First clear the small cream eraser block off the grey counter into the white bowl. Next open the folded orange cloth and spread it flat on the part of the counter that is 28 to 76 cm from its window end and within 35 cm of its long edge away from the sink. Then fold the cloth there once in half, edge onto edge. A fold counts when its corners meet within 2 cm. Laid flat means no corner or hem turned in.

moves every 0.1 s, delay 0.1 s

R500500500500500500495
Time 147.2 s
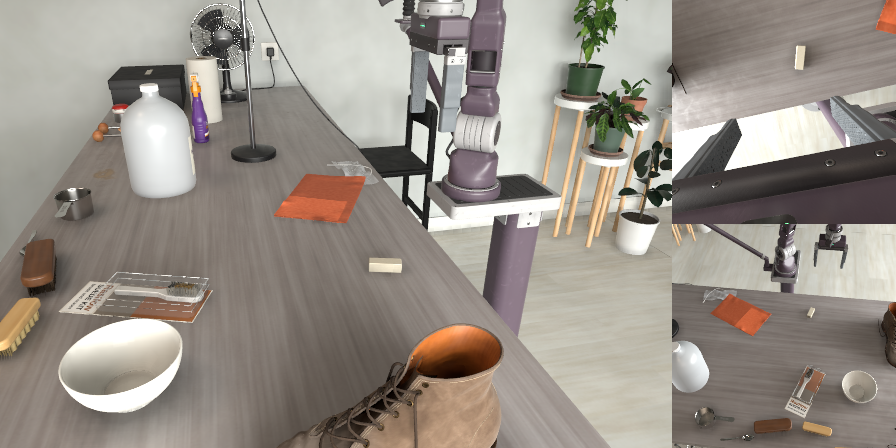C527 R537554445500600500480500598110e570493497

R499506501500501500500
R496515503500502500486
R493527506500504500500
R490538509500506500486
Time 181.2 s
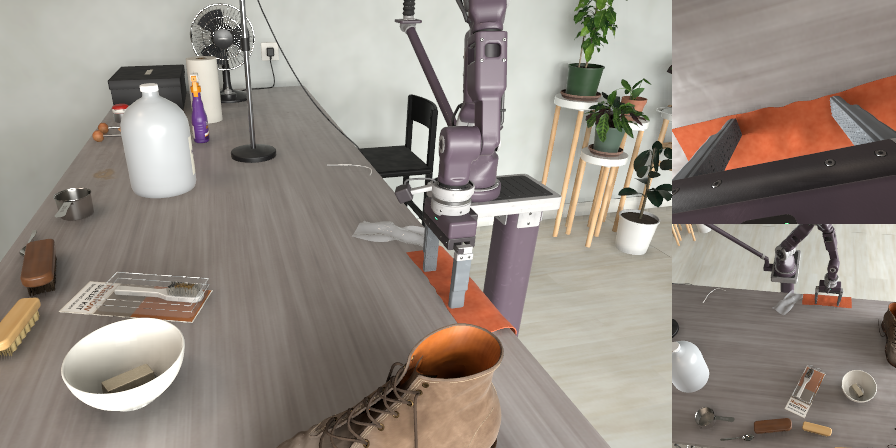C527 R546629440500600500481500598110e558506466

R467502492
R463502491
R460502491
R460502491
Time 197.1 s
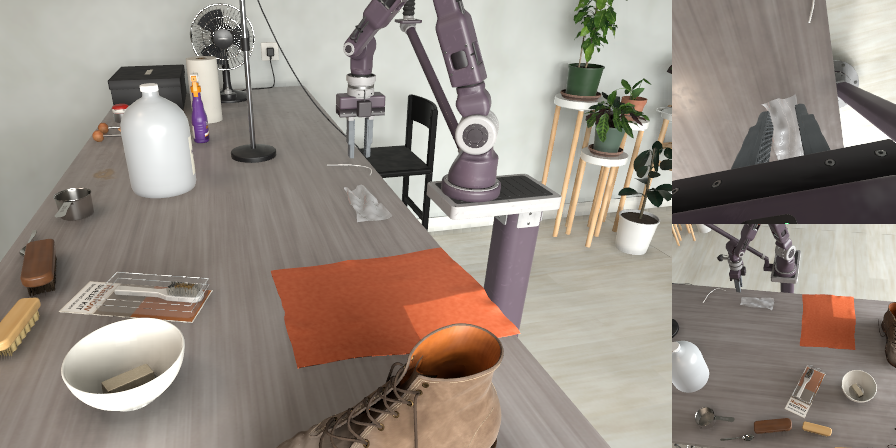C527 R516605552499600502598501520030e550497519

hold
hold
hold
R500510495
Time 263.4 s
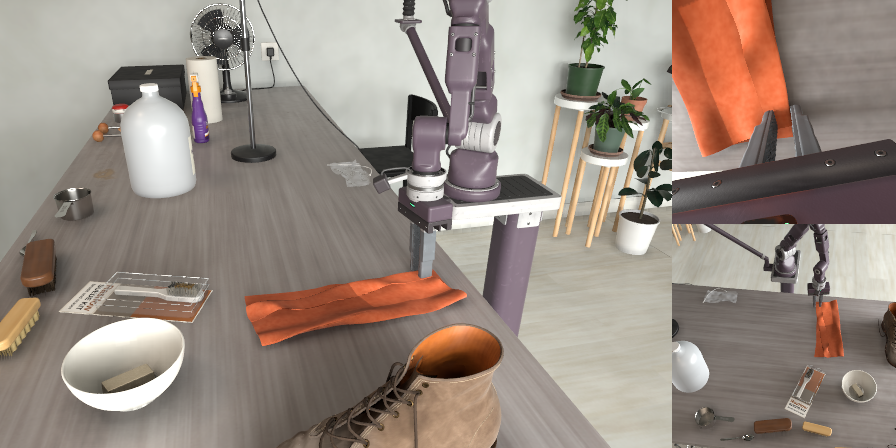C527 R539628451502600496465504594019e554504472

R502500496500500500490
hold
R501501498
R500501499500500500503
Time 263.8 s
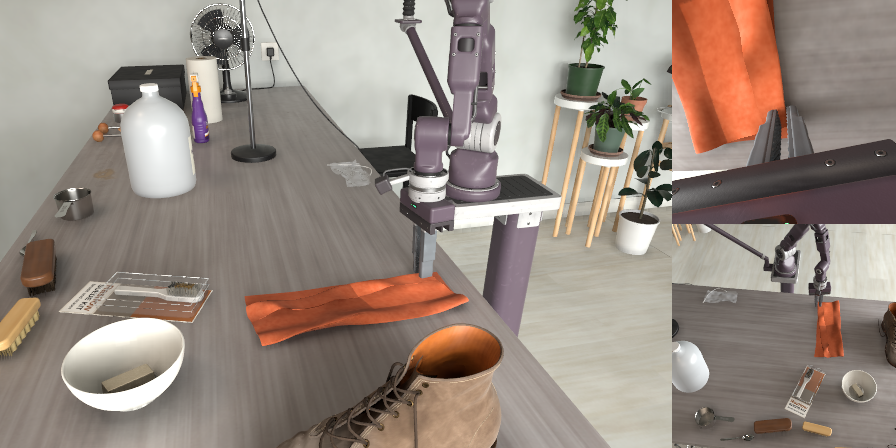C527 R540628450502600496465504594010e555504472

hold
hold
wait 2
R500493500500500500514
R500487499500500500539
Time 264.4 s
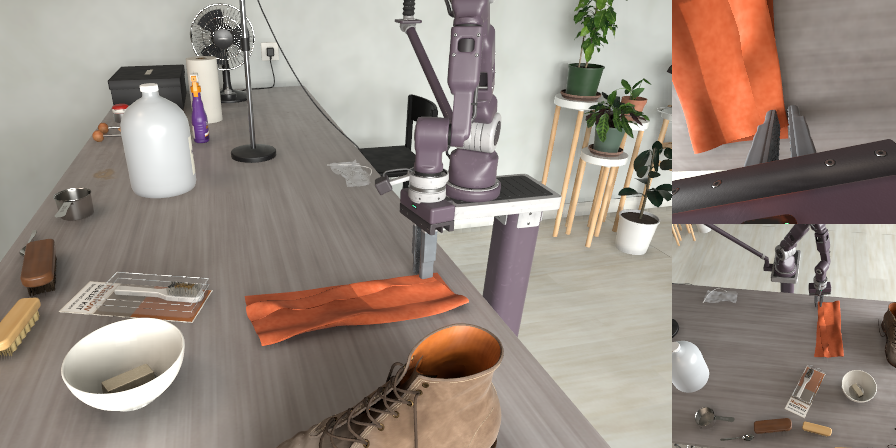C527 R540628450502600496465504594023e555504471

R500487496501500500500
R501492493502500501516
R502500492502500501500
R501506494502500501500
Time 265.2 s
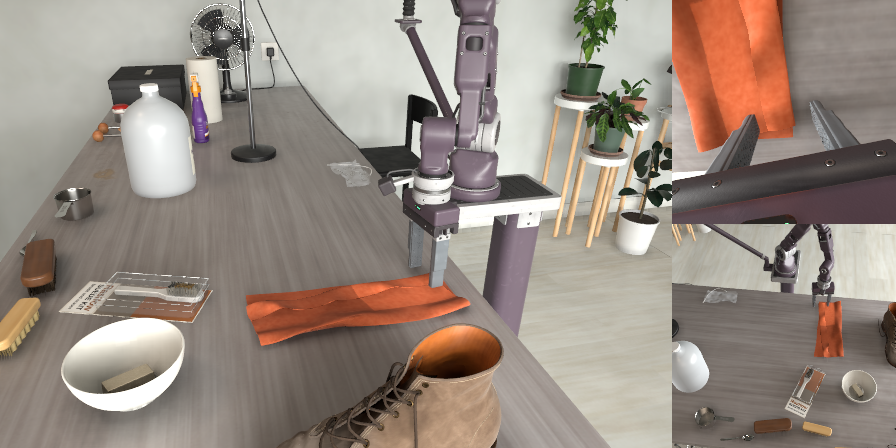C527 R540627447501600499465501594064e557504470

hold
R500502500500500500492
R501502498
R502502496500500500483
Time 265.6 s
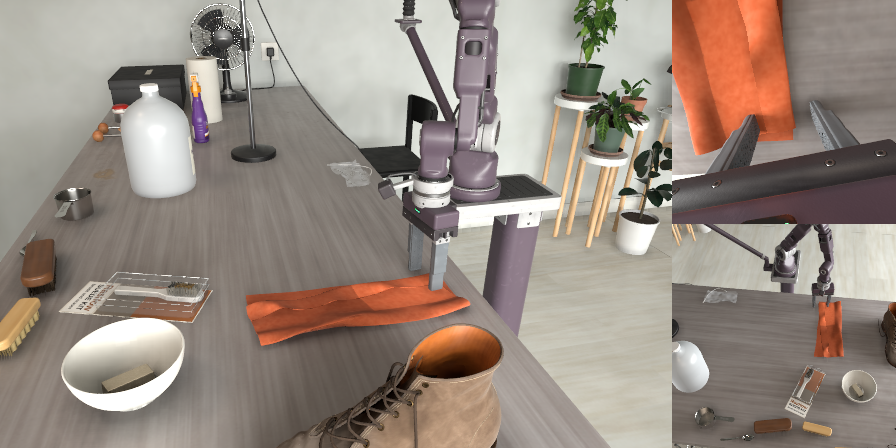C527 R540629447501600499465501594064e556505469

R502502495
R502502495501500500474
R502502496
R502502495501500500490
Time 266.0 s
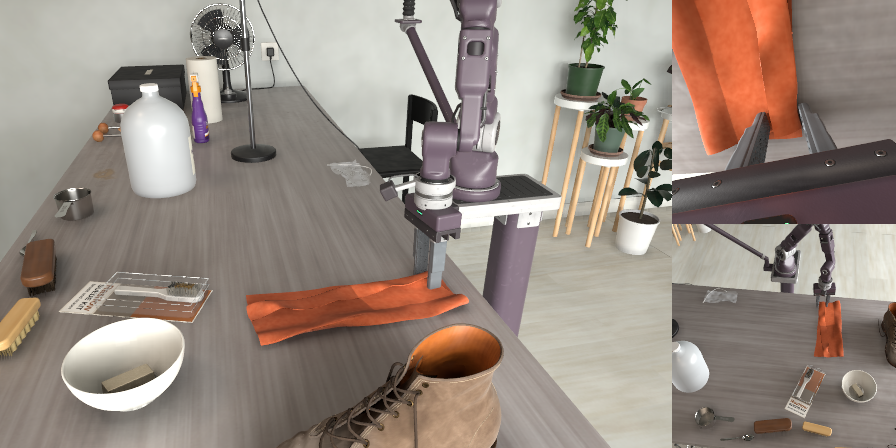C527 R541629445501600499465501594038e557506468

R502502494
R502502495500500500490
R502502495500500500490
R502502496500500500492
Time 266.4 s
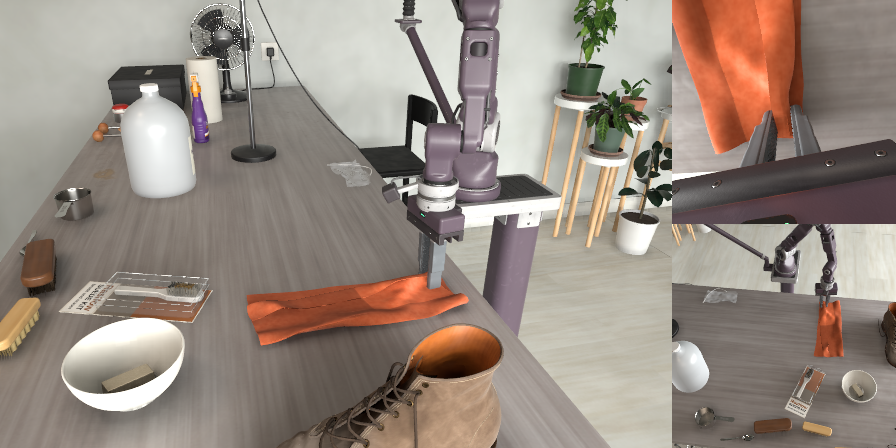C527 R542629443501600499465501594019e557506467

R502502495
R502502495
hold
hold
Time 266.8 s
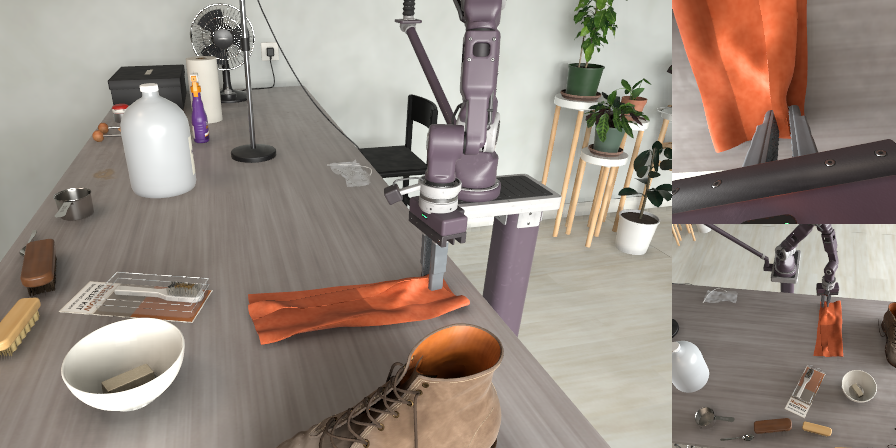C527 R542629441501600499465501594015e558506466

R500502499500500500507
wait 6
R501502499500500500490
hold
R501502498
R501502498500500500493e497502499
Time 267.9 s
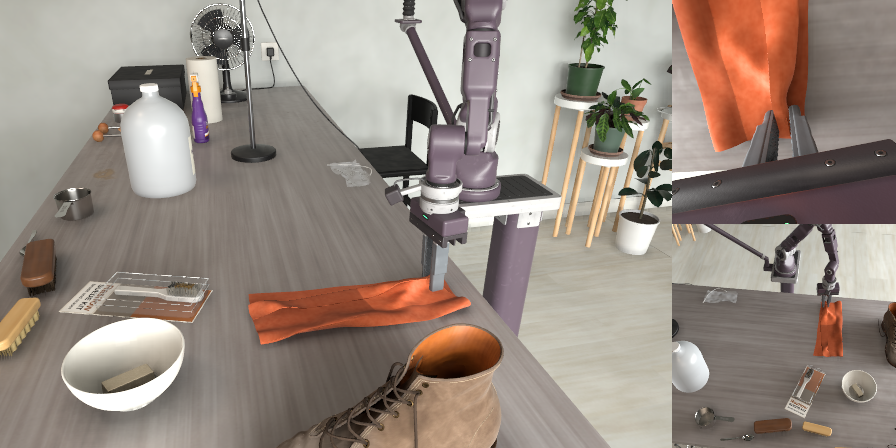C527 R542629441501600499465501594014e558507466

R501502498500500500493e497501499
R500501498500501500493e498501500
R501494496500502500500e499497505
R501486492500503500500e501494510
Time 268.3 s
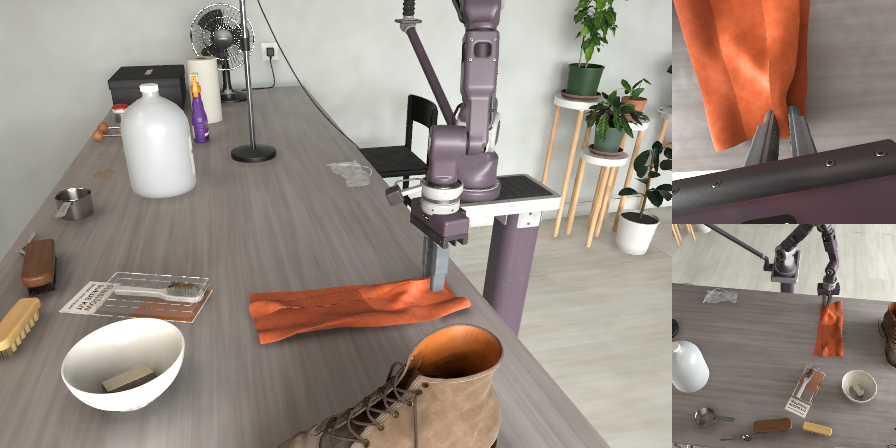C527 R543629440501600499466502594014e557507466

R502479488499503500500e503491513
R502477485498503500500
R503478483497502499500
R504481481497501499500
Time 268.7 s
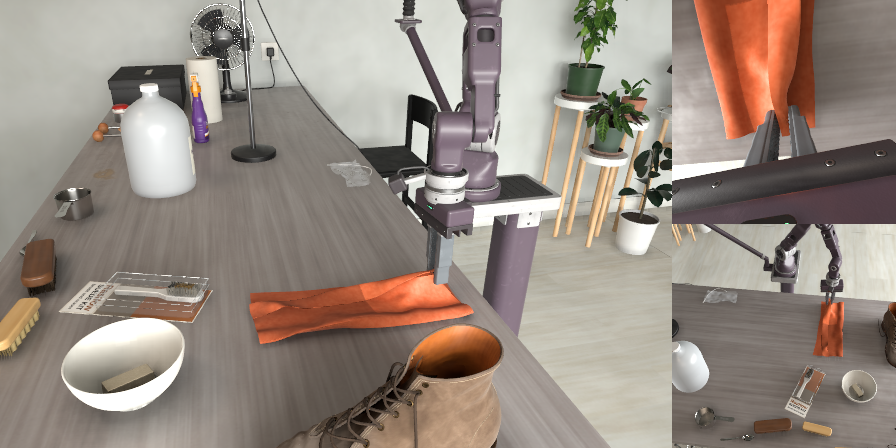C527 R543621436501600497470503595014e558504471

R505484478496501499500
R506486476496500499500
R506488475496500498500
R506490475495500498500
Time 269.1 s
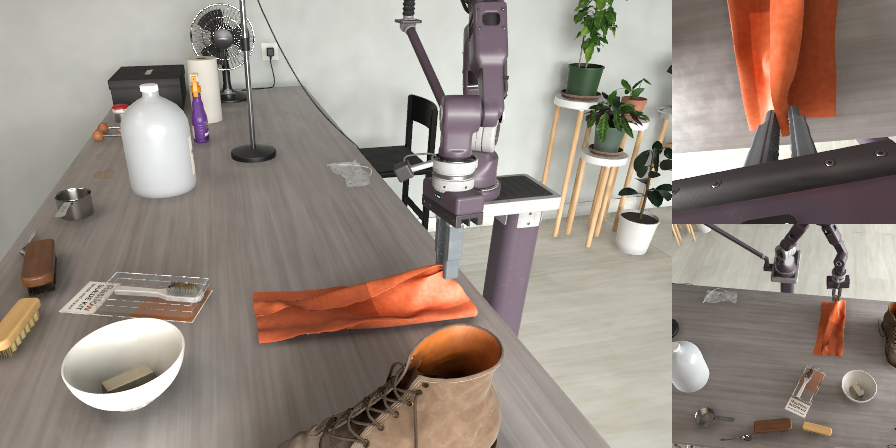C527 R545614427502600493471508595014e559502473

R505493476495500499500
R505495479496500499500
R503497486
hold
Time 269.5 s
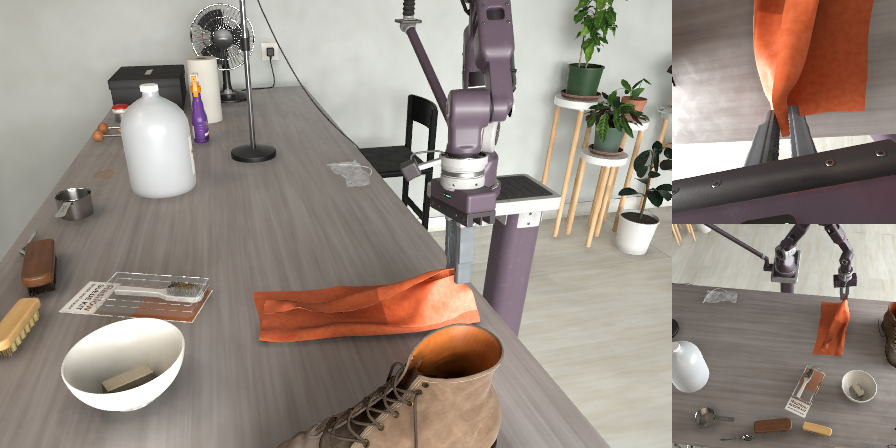C527 R547611418504599487471513595014e559503471

R500500499499500500500
hold
hold
hold
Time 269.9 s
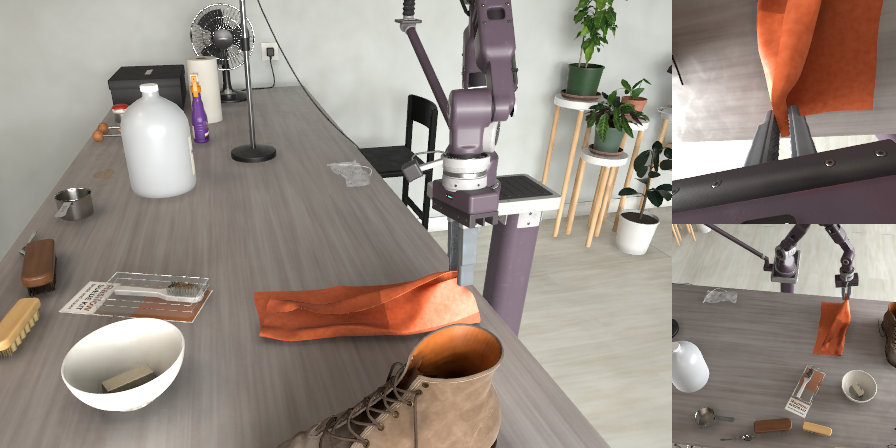C527 R548611416504599486471515595014e559504471

R500502505498501499500
R501504510495502499500
R501507514493503498500
R501509515492504498500
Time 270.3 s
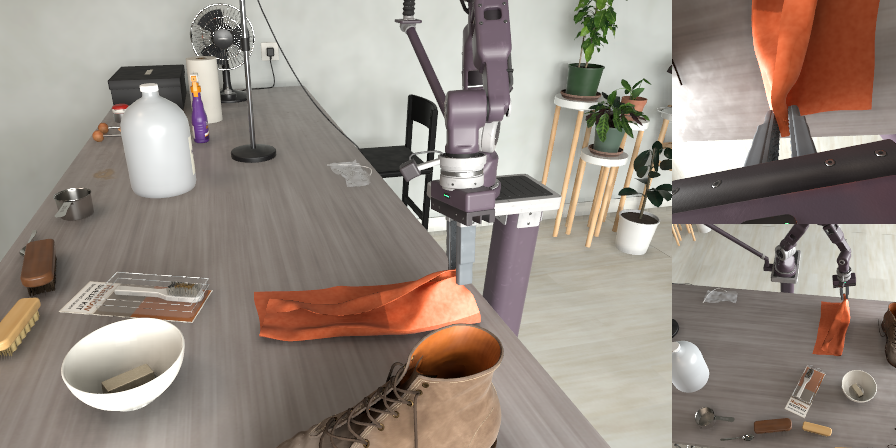C527 R548612419505598481473519594014e559503472

R500511515492504497500
R501513515492503498500
R501516516492502498500
R501518516492501498500
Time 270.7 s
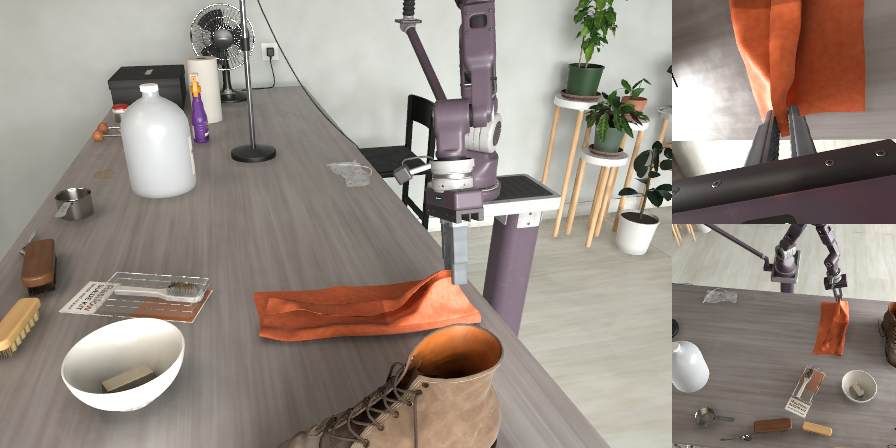C527 R548617425507595470478531592014e557501477

R501519514493500498500
R501516511494500498500
R501510507
hold
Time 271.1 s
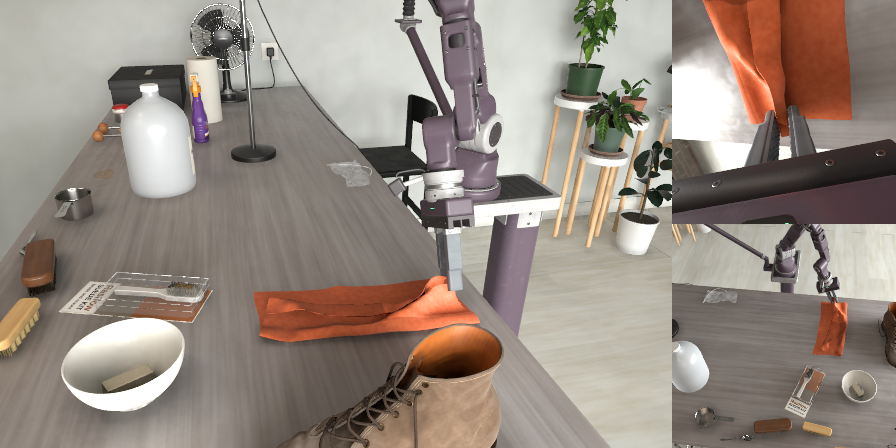C527 R549624430509591461480540589013e548504477

hold
hold
hold
R500500500500500500519
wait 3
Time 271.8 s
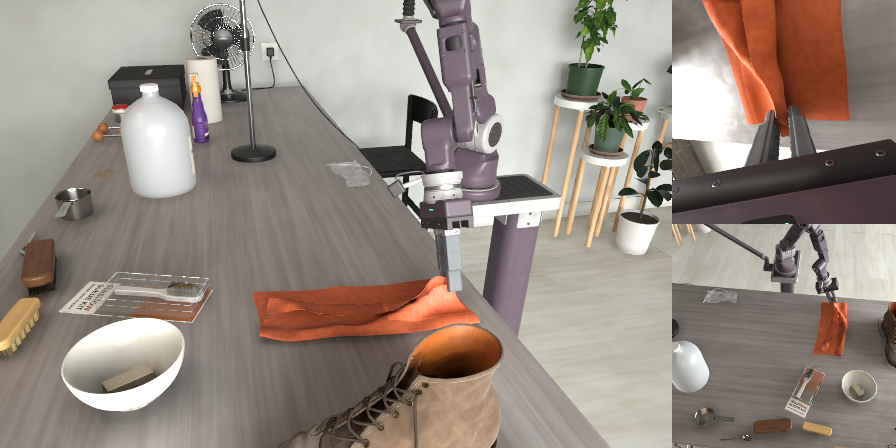C527 R549624430509591460480541589013e547504477

hold
hold
hold
hold
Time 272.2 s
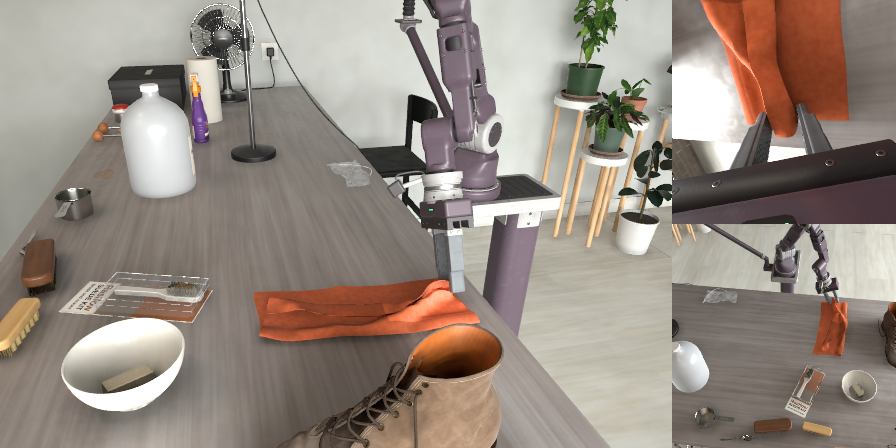C527 R549624430509591460480541589032e547504477

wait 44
R499490505
R497479510500500500503
R494471512500497501500
R490469510501494502509
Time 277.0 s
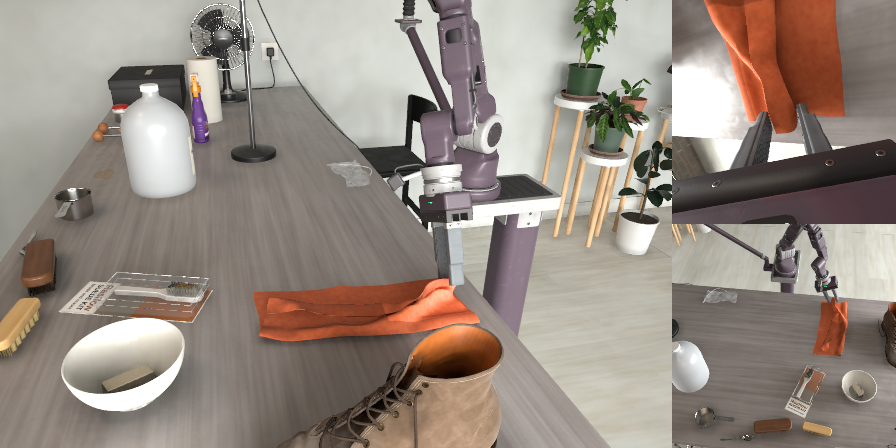C527 R548620432509591460480541589032e548502482

R488474505502488503500
R488483498503483504516
R487488492503481505500
R485490489503480505523
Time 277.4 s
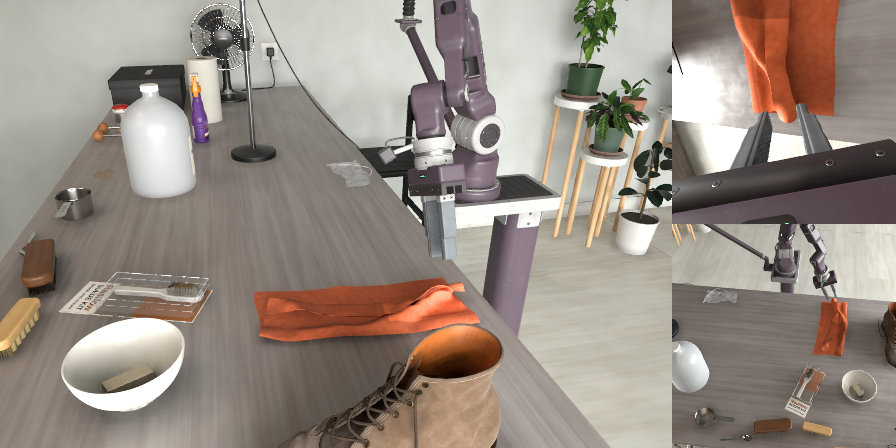C527 R544610434511593464466537586032e549498494

R484491489503480505500
R485492489503480505507
R485491488503480505500e482508496
R485491488503481505508e482509495
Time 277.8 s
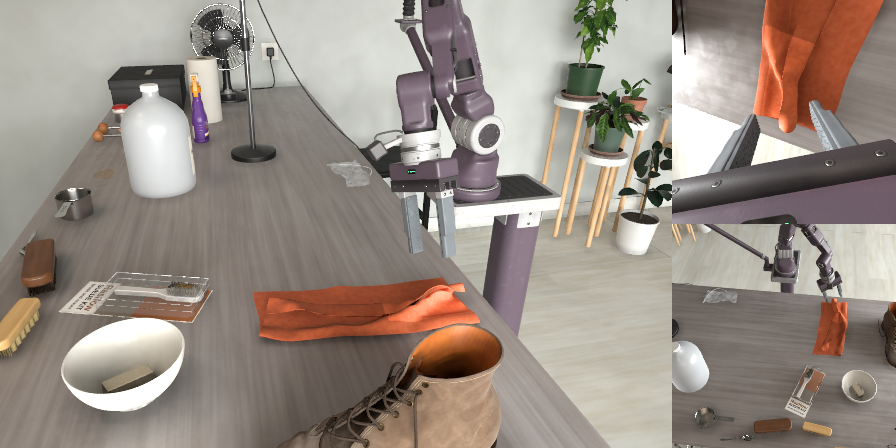C527 R538606430514595472440531574062e544500493

R484491488503481506500
R484491488503481506507
R484491488503480505500
R484491488503480505507
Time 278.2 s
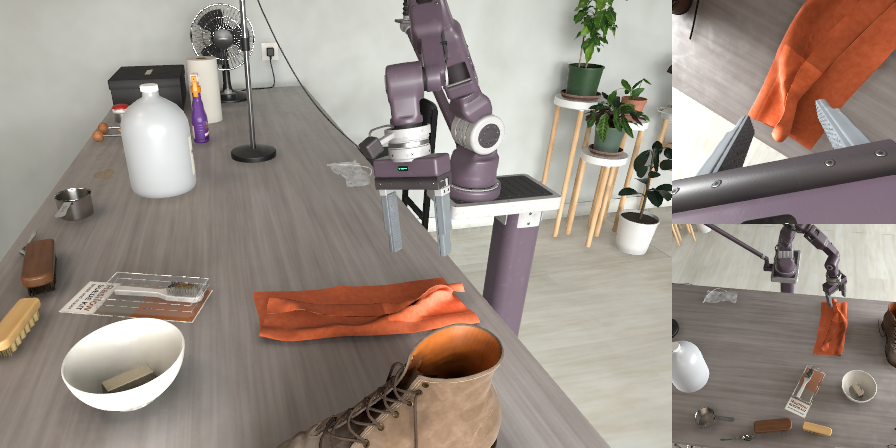C527 R532602425513597480420522556077e537504490

R484492488503480505500
R484492489503481505507
R483491489503481506500
R484491488503481506507
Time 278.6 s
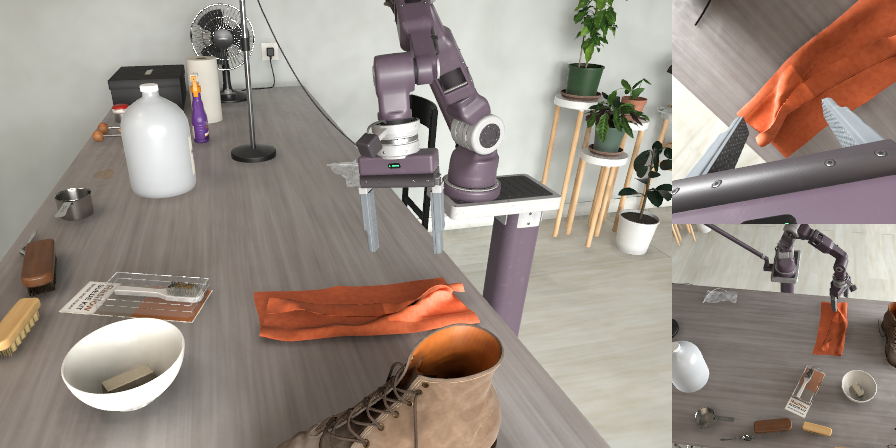C527 R525599421511599488406515532091e531509485

R483491488503480506500
R483491488503480505507
R483492488503481505500
R484492488503481505505
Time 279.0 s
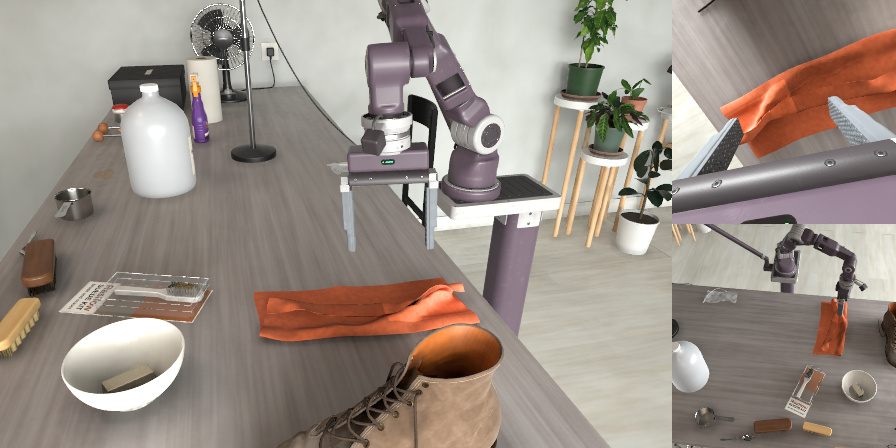C527 R518595416506600495400506506105e528514479

R487493489503484505500
R489494492502487504500
R493497495501493503500
R497498498500497501500
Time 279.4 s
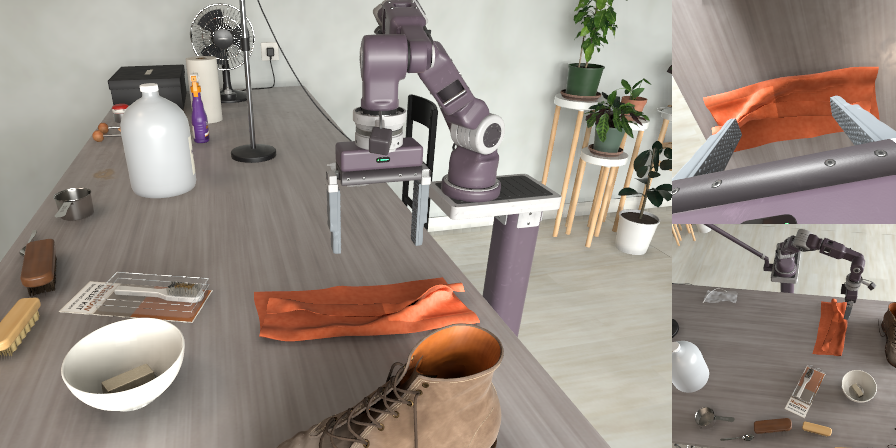C527 R513592412501600499402501483110e526518473

hold
hold
hold
R503510500
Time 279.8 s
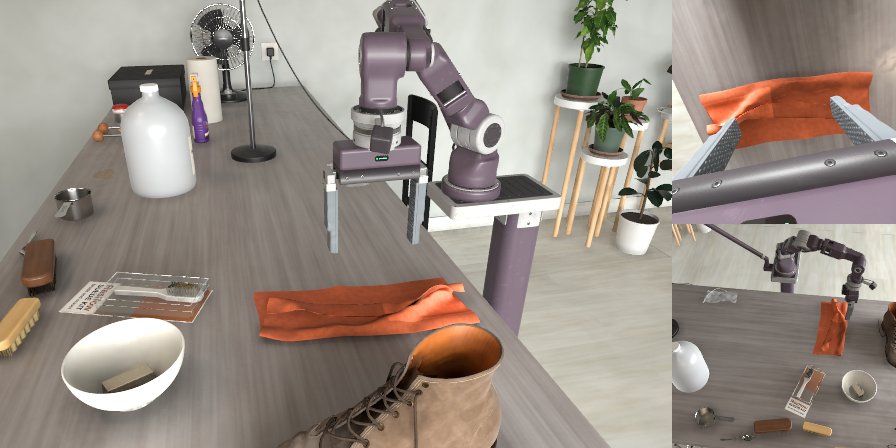C527 R512591411500600500402500480110e526518473

R506521499500501500500e495505499
R509534499
R512542499500502500500
R514548499500502500500
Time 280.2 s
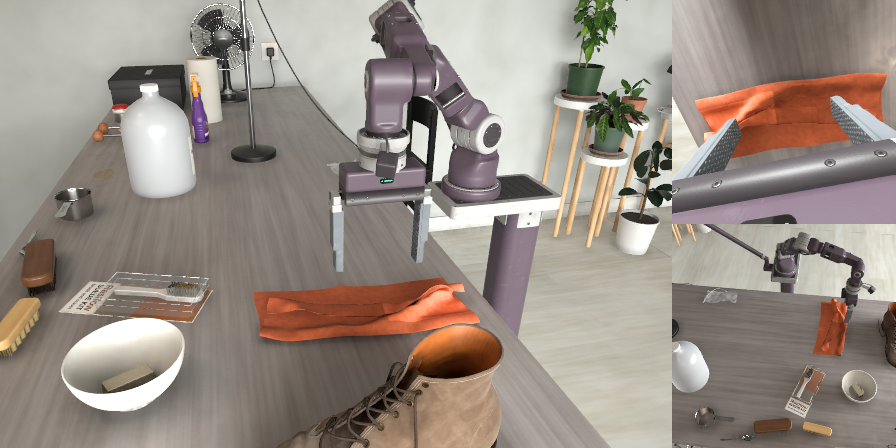C527 R515601411500600500402500481110e525520472

R513548499500502500500
R510544499
R506537500
R503529500e493513493
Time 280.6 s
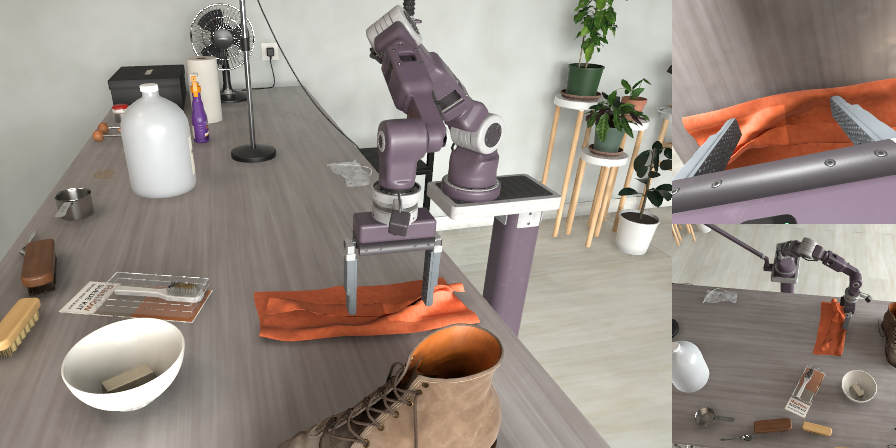C527 R519620411500600500401500483110e523525468

R501522500
R500515500
R500510500
hold
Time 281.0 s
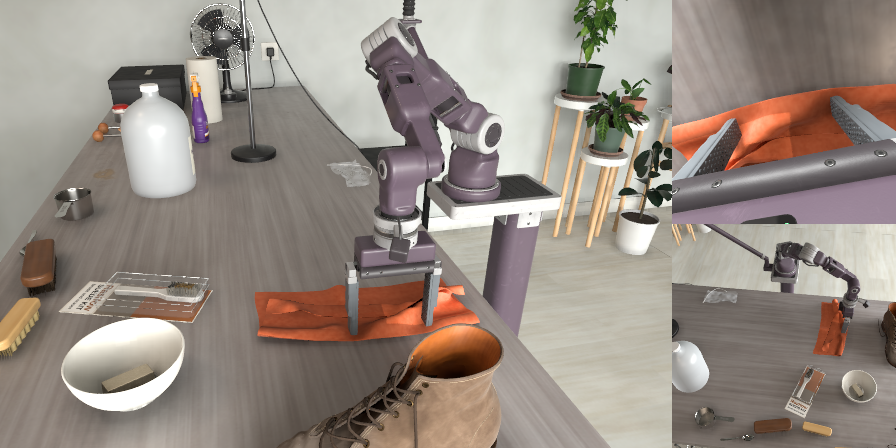C527 R520628411500600500401500483110e521529465

R500502500
hold
hold
R500502501500502500500
R500502502500505500500
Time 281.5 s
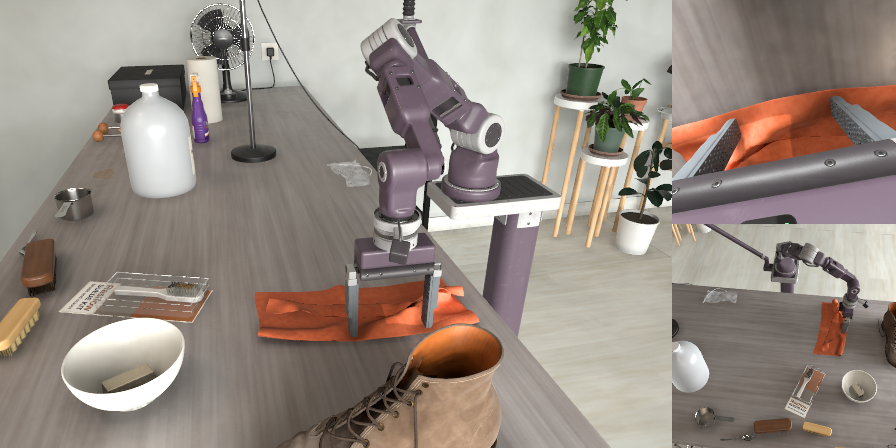C527 R520629411500600500401500483110e521529465

R499502504500508500500
R499502505500512500500
R499502507500515500500
R500502507500517500500
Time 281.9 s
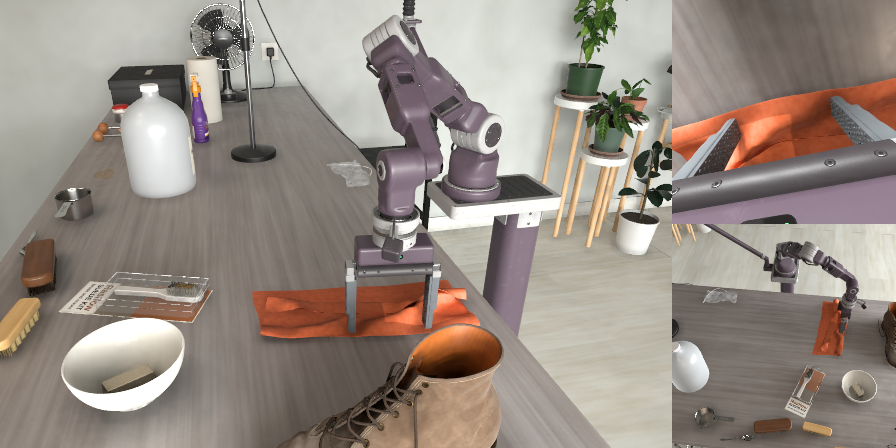C527 R520629412500600500400500496110e522528466

R500502508501517500500
R500502508501518500500
R500502508500518500500
R501502508500519500500
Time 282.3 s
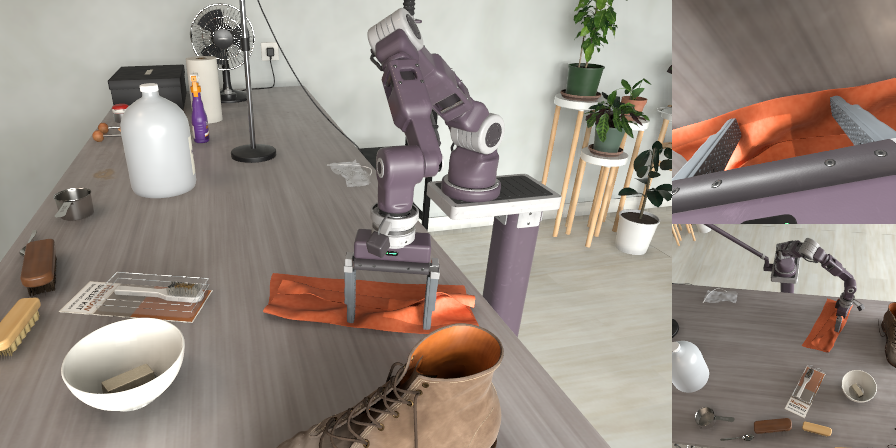C527 R520629415500600500402500519110e524526466

R501502508500518500500
R502502507500518500500
R502502508501518500500
R502502508501518500500
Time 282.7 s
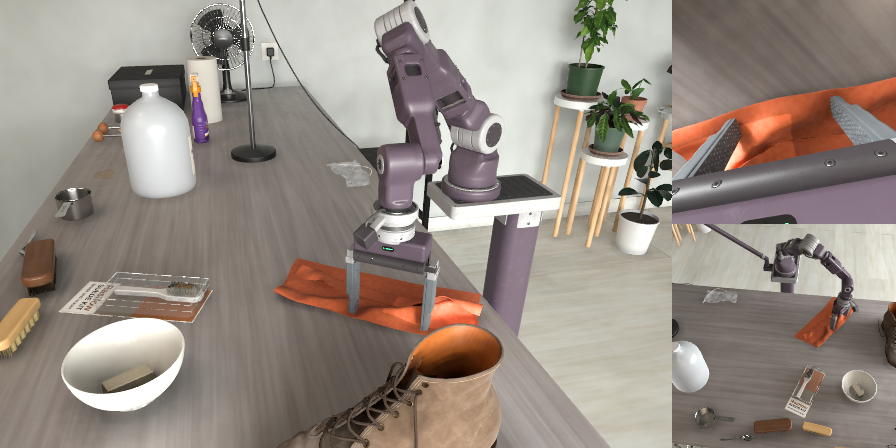C527 R520629418500600500410500543110e526523467

R503502508500518500500
R505502509500519500500
R506502511500518500500
R507502511501518500500
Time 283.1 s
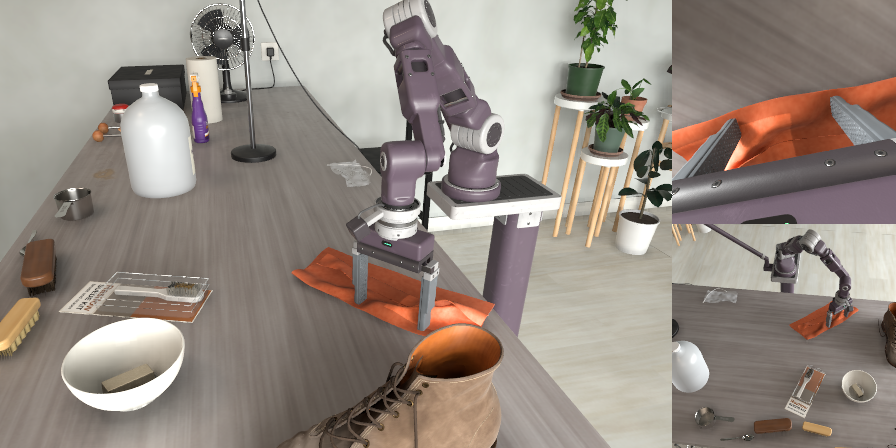C527 R522629421500600500423500564110e530520467

R508502510501518500500
R509502510500519500500
R510502510500518500500
R511502510501518500500
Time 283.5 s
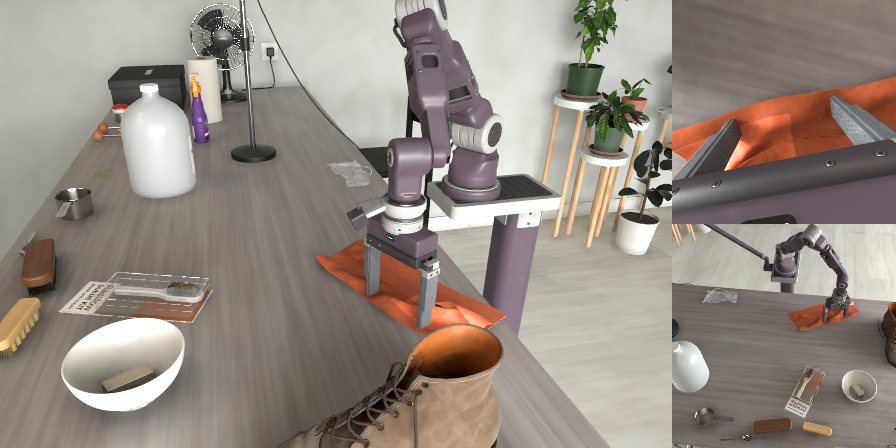C527 R525629425499600499441500581110e534516467

R511502509501518500500
R512502508500518500500
R515502508500517500500
R520502510501516499500
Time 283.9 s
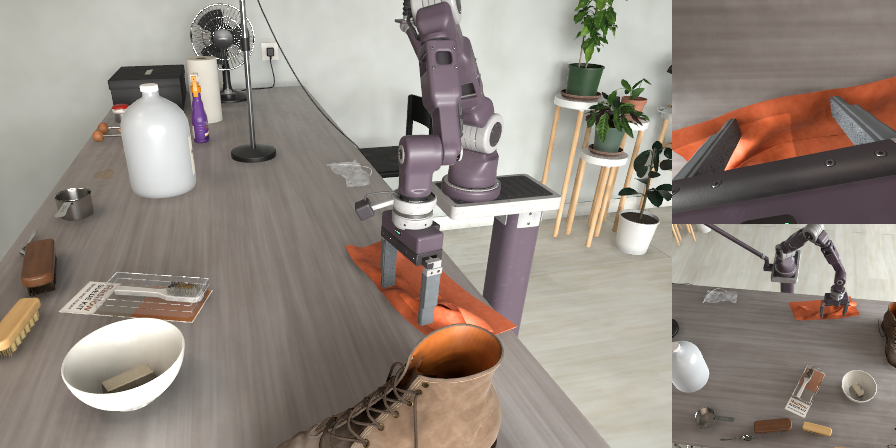C527 R529629428499600499463500593110e540513467

R529502511501512499500
R539502512
R544502511
R542502510
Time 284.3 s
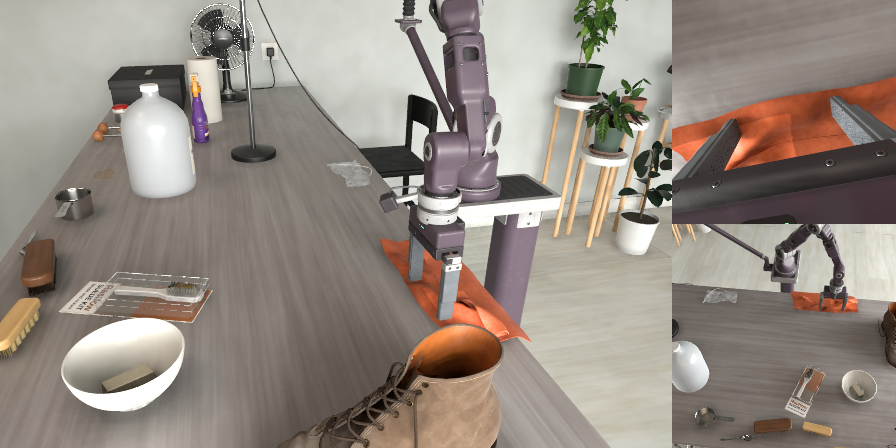C527 R541629432499600500476500597110e548510466

R535502508
R527502506
R517502504
R509502502
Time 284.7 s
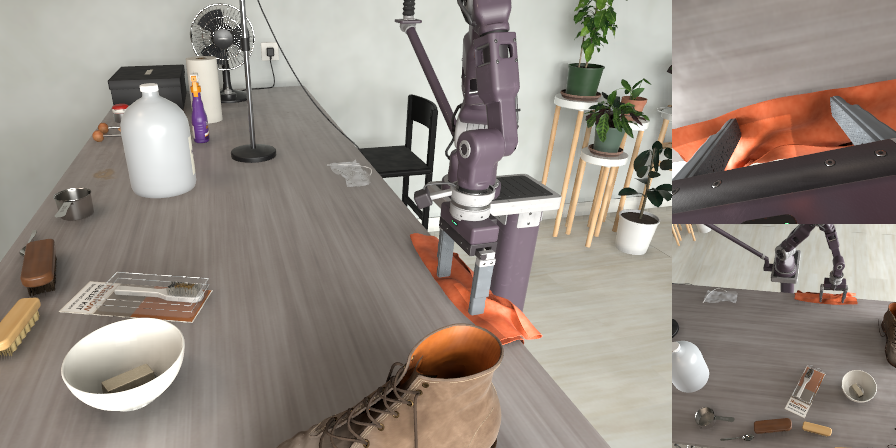C527 R554629435499600500475500597110e559507465

hold
hold
hold
R500502500500500500500
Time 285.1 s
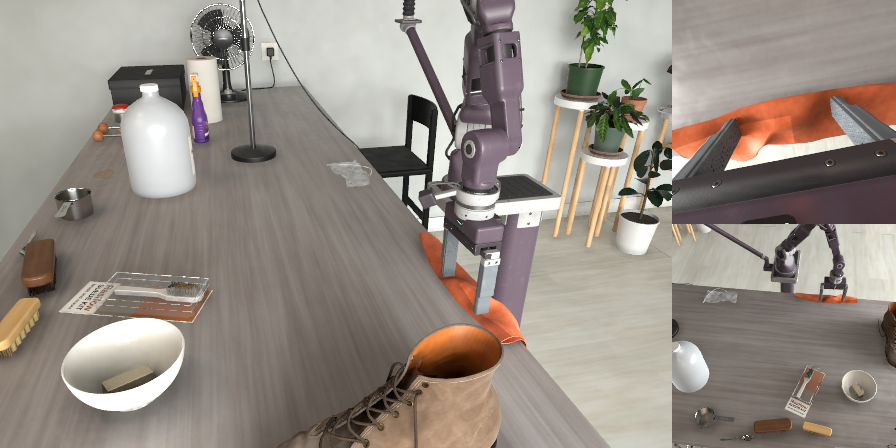C527 R555629435500600500475500597110e560507465

hold
hold
hold
hold
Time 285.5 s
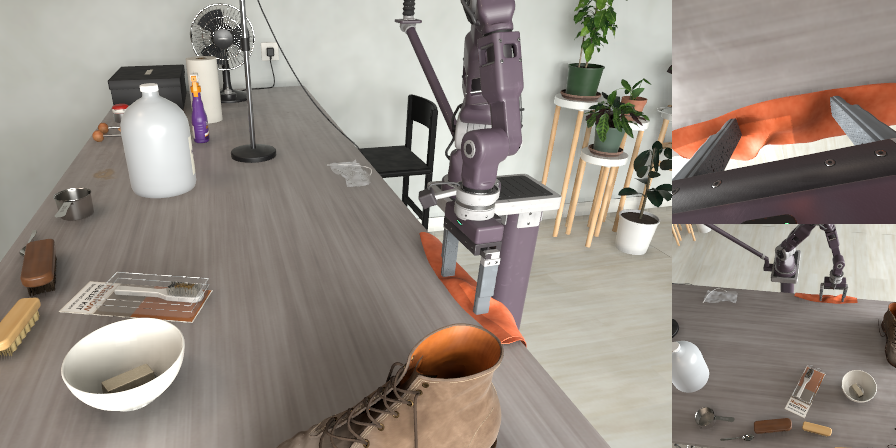C527 R555629435500600500476500597110e560507465

hold
hold
hold
hold
